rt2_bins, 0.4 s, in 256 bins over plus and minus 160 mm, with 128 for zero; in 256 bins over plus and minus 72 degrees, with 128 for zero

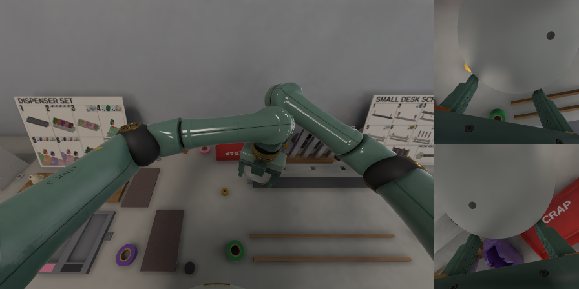R 519 -177 141, 2 -1 -100, 43 90 -1, 82. L 400 -121 140, -3 0 -100, -43 -90 1, 82. Base. Head 0 47. Camera 164 0 549, 68 0 -73, 0 -100 0

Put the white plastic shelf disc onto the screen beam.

0 131 130 128 128 128 128 69 130 130 127 128 128 128 70 128 128 128 128 128
